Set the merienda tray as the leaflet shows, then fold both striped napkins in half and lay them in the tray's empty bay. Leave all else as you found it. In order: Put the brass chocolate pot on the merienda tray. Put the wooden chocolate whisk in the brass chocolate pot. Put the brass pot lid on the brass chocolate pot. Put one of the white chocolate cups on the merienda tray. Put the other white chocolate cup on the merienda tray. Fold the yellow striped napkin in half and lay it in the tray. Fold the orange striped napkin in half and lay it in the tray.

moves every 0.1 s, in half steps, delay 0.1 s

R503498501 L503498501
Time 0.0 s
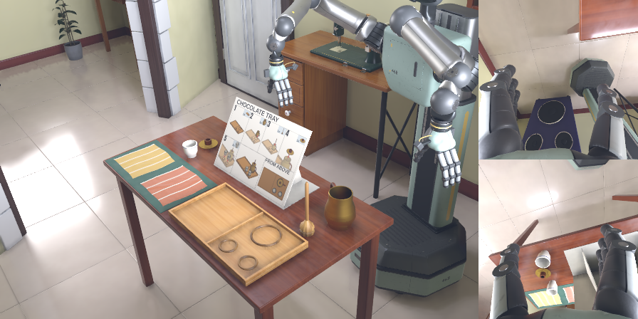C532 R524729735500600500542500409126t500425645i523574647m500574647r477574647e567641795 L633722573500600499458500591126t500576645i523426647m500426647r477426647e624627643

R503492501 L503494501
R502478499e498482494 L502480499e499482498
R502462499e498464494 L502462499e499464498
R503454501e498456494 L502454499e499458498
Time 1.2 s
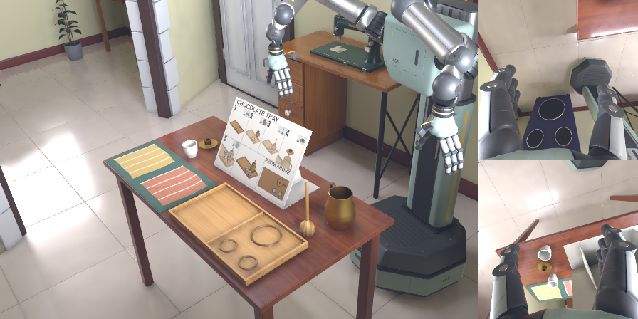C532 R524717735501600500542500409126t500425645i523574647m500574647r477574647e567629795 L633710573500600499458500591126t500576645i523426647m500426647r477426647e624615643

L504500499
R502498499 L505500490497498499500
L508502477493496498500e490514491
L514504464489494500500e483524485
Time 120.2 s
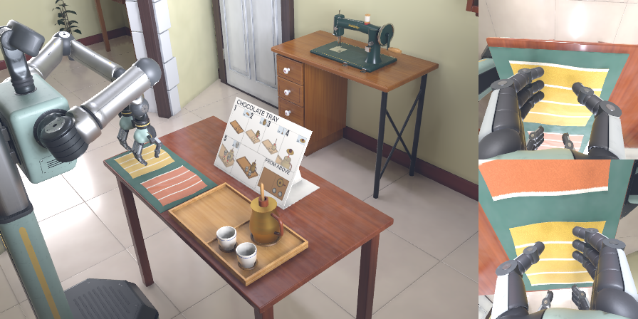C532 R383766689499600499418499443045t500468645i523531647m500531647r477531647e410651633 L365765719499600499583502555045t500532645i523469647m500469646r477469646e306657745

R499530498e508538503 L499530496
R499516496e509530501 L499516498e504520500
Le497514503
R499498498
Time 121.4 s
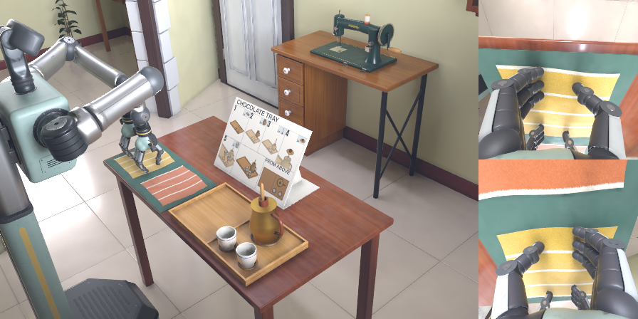C532 R383775689499600499418499442045t500468645i523531647m500531647r477531646e411659634 L365773719500600500584501555045t500532644i523469647m500469646r477469646e308662746

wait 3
R499504496
hold
Rt500504500i500497500m500497500r500497500 L499504496t500497500i500503500m500503500r500503500
R496504495t500505500i500495500m500495500r500496500 L496504495t500495500i500505500m500505500r500505500
R495502493r500495500 L493504494
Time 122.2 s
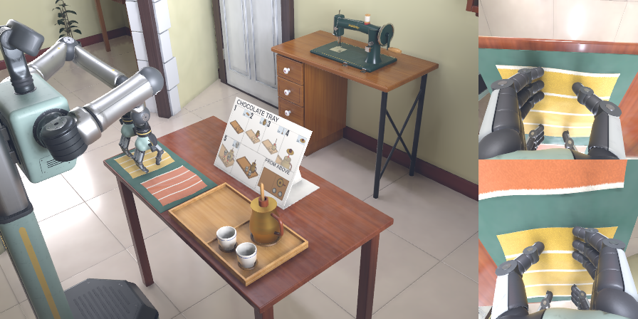C532 R383775689499600499418499442045t500468645i523531647m500531646r477531646e411659634 L365773719500600500584500555045t500532645i523469646m500470646r477470646e308662746

R493504494t500506499i500495500m500495500 L493504492t500499500i500505500m500504500r500504500
R493504494i500495500m500495500r500496500 L490504491i500505500m500504500r500504500
R493502492t500501499i500495500m500495500r500495500 L490504491t500499500i500505500m500504500r500504500
R493502492i500495500m500495500r500496500 L490504491t500499500i500505500m500504500r500504500
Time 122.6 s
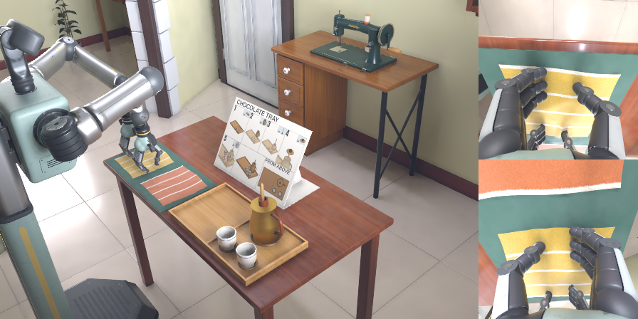C532 R382775689499600499418499442038t500470645i523525647m500526646r477526646e411659634 L365773718500600500584500555041t500534645i523474647m500475646r477475646e308662746

R495504493t500499500i500495500m500495500r500496500 L490504491t500499500i500505500m500504500r500504500
R495504493i500495500m500496500r500496500 L491504493t500499499i500505500m500504500r500504500
R495504493m500496500 L491504493i500505500m500504500r500504500
R495504493t500500501i500495500m500496500r500496500 L491504493t500499500i500505500m500504500r500504500
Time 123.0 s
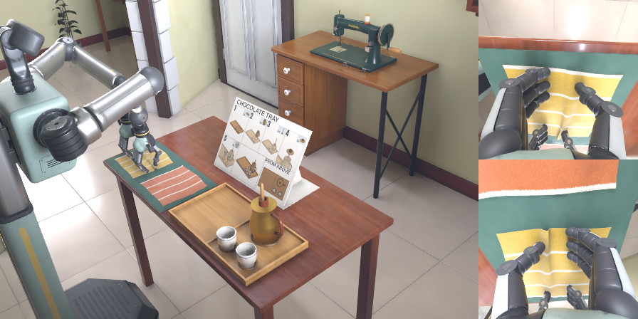C532 R381775688499600499418499443033t500469645i523520646m500520646r477521646e411659634 L364773717500600500584500555039t500537645i523479647m500480646r477480646e307662746

R493504494m500496500 L493504492i500505500m500504500r500504500
R493504492t500501500i500495500m500496500r500496501 L493504492t500499500i500505500m500504500r500504500
R493504492i500495500m500496500 L491504493t500499500i500505500m500504500r500504500
R493504492499500503500t500502499i500495500m500496500r500496500 L491504493t500499500i500505500m500504500r500504500
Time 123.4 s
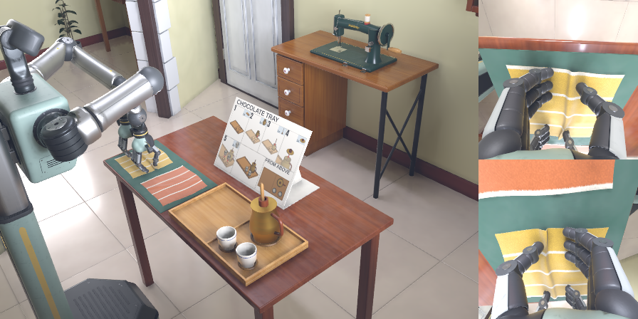C532 R380775687500600500418499443032t500466646i523516647m500516646r477517646e411659634 L362773716500600500584500555037t500539645i523484647m500484646r477484646e306662746

R493504492t500502499i500495500m500496500r500496500 L491504493t500499500i500505500m500504500r500504500
R493504492i500495500m500496500r500496500 L491504493t500499500i500505500m500504500r500504500
R493504492t500501500i500495500m500496500r500496500 L491504493t500499500i500505500m500504500r500504500
Ri500495500m500496500r500496500 Lt500499500i500505500m500504500r500504500
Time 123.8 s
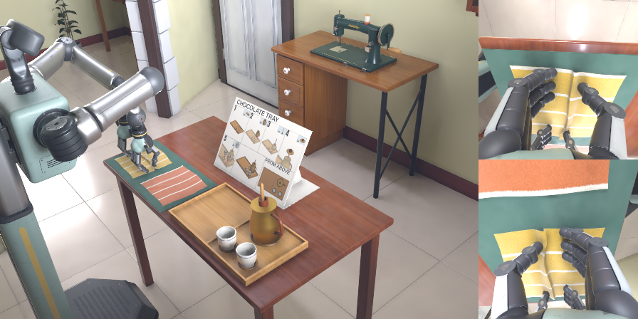C532 R379775687499600499418499443028t500465645i523510647m500511646r477511646e411659634 L361773716500600500584500555035t500542645i523490646m500489646r477489646e306662746

R496504495i500495500m500496500r500496500 Lt500499500i500505500m500504500r500504500
Rt500501500i500495500m500496501r500496501 L496504495t500499500i500505500m500504500r500504500
Ri500495500m500496501r500496501 Li500505500m500504500r500505500
Ri500494500m500495500r500495500 Lt500499500i500505500m500505500r500505500
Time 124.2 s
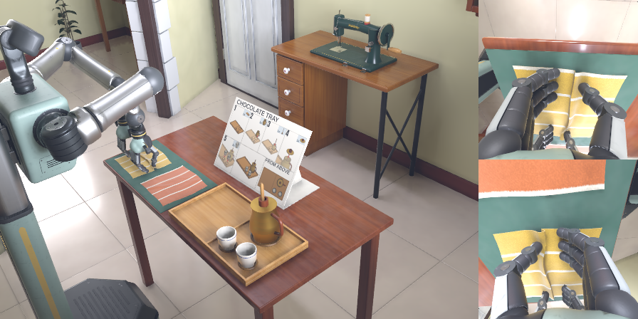C532 R378775686499600499418499443025t500464645i523506647m500507647r477507646e411659634 L360773715500600500584500555032t500543645i523494647m500494646r477493646e306663746

Rm500494500r500494500 Li500501500m500505500r500505500
Rt500504499i500497499m500498499r500498499 Lt500498500i500502500m500501500r500501500
Rt500510498i500495498m500496498r500496498 Lt500492499i500504498m500502498r500502498
Rt500514497i500493497m500493497r500494497 Lt500486498i500507497m500504497r500504497
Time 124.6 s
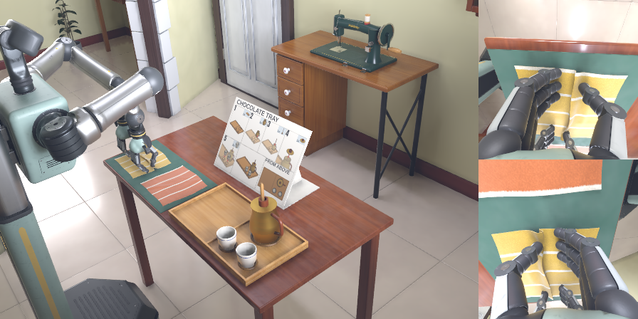C532 R377775686498600499418498443020t500465645i523503647m500503647r477503647e411659634 L360773715499600500584501555027t500543645i523496647m500498647r477498647e306663746

R502504499t500513497i500494497m500492497r500494497 L499504498t500485498i500508497m500505498r500505498
R501502497t500510498i500494498m500490497r500494498 L494504496t500487499i500506498r500505499
Rt500507499i500497499r500495499 L491504493t500489498i500505498m500504499r500504499
R496502495 Lt500490498i500504499m500504499r500504499
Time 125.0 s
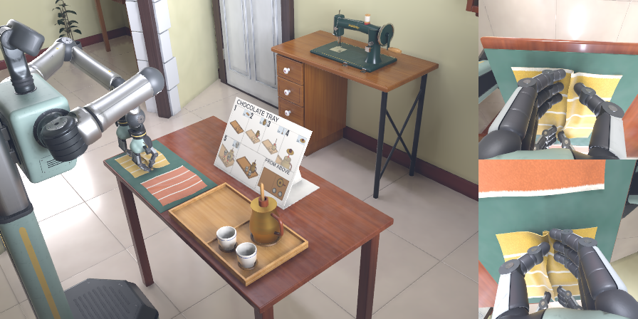C532 R378775686498600499418498443001t500479642i523495644m500498645r477497644e411659634 L361773715500600500584500555014t500534644i523503644m500502644r477502644e305663746

R499498496t500505499 L499498498500500500500t500498500i500497502m500497502r500497502
Lt500494500i500498501m500499501r500499501
Rt500505499 Lt500491499i500501500m500502500r500502500
Li500503499
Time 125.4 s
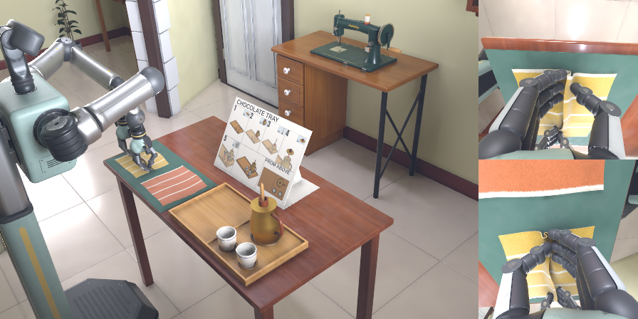C532 R378775686498600499418498443000t500482642i523494644m500495644r477494644e411659634 L361773715501600500584500555008t500528643i523503645m500503645r477503645e305663747

R499498498 Lt500492499m500503499r500503499
Lt500494499
hold
R499500498
R499502498 L499502498t500495499
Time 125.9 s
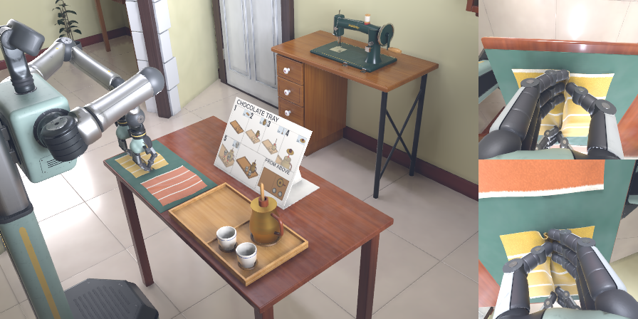C532 R378775686498600499418498443000t500483642i523494644m500496645r477494644e411659634 L361773715500600500584500555000t500521643i523506644m500504645r477506644e305663747

R499504496 L499504498
R499506496 L499504498
L499506498
hold
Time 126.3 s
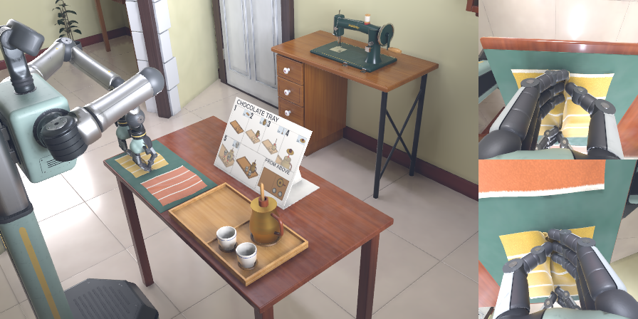C532 R378775686499600499418498443000t500483642i523494644m500496645r477494643e411659634 L361773715501600500584500555000t500520643i523506644m500503645r477506644e305663747

hold
R499492498
R499484498t500504499
R501486497t500504500i500504501m500501499r500504501
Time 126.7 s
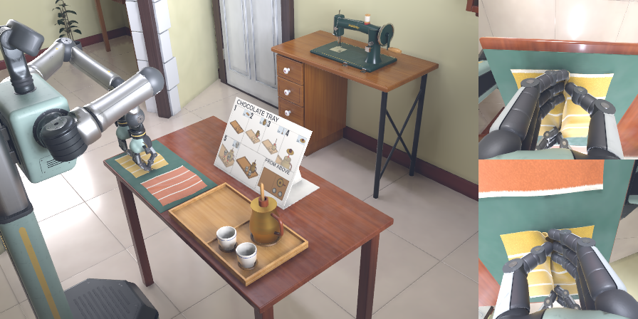C532 R378774686499600499418498443000t500483642i523494644m500497645r477494643e411659634 L361773715501600500584499555000t500520643i523506644m500503645r477506644e305663747

R501488497t500503501i500512502m500509500r500512502
R501490497t500501502i500518502m500515501r500518503
R499492498t500502502i500514502m500511501
R499492498t500498501i500512501m500511501r500512501
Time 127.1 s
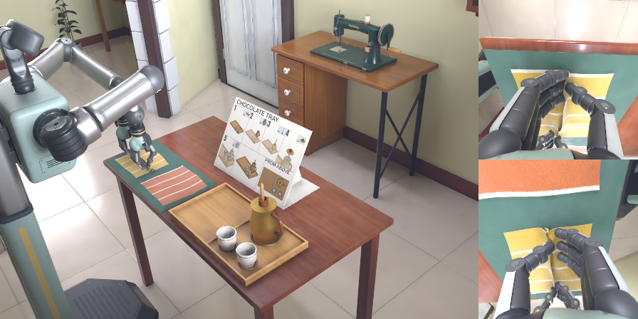C532 R378772686498600499418498443005t500485644i523506645m500507646r477506646e412657633 L361773715501600500584499555000t500520643i523506644m500503645r477506644e305663747

R499492498t500499501i500506501m500505501r500506501
R501492497t500495500i500507500m500506500r500506500
R499492498t500498500i500502500m500502500r500503500
R499492498t500495500i500505500m500505500r500505500
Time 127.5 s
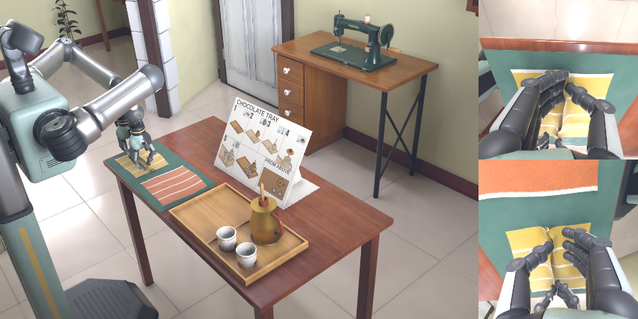C532 R378771686499600499418498443015t500483645i523516646m500515646r477515647e412656633 L361773715501600500584499555000t500520643i523506644m500503645r477506644e305663747

R499494498t500498500i500502500m500502500r500502500
R499492498t500495500i500505500m500505500r500505500
R499492498t500493500i500507500m500507500r500507500
hold
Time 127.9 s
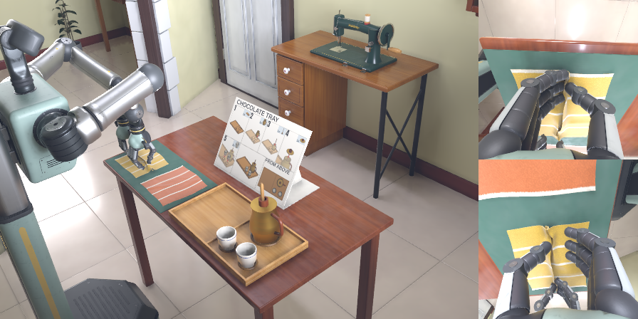C532 R378769686498600499418498443023t500479645i523520646m500519646r477520647e412655633 L361773715501600500584499555000t500520643i523506644m500503645r477506644e305663747

R501498497
Rm500502500
hold
R500498500
R505500507
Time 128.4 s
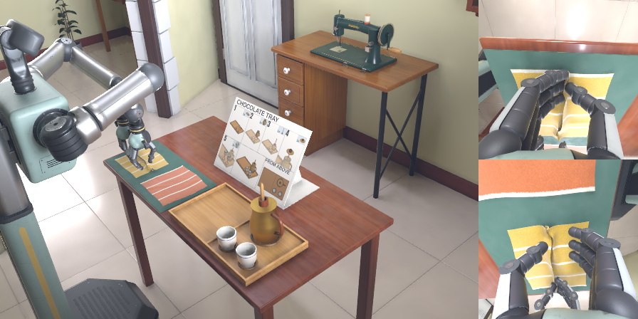C532 R378769686498600499418498443033t500474645i523525646m500525647r477525647e412655633 L361773715501600500584499555000t500520643i523506644m500503645r477506644e305663747

R510502513
R509512512
R505522507
R503526501
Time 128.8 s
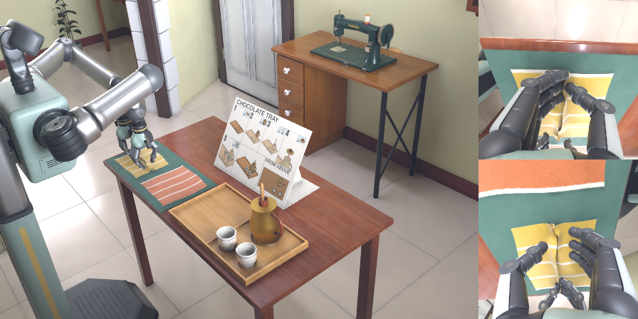C532 R379770688498600499418498443033t500474645i523525646m500525647r477525647e411656634 L361773715501600500584499555000t500520643i523506644m500503645r477506644e305663747

R502520499
R499510498
R499502498
hold
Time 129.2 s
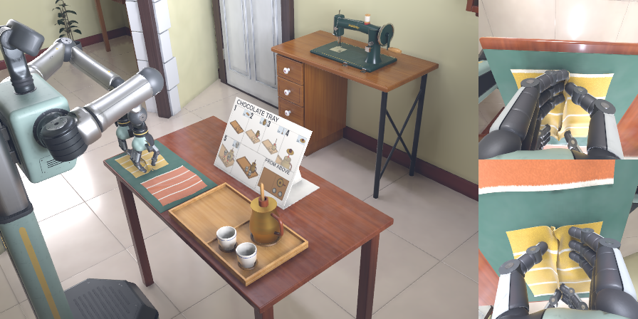C532 R380775689498600499418498443033t500474645i523525646m500525647r477525647e411659635 L361773715501600500584499555000t500520643i523506644m500503645r477506644e305663747

hold
Rt500503500i500497500m500496500r500496500
Rt500504500i500495500m500495500r500495500
Rt500504500m500495500r500495500
Rt500504500i500495500m500495500r500495500
Rt500504500i500495500m500495500r500495500
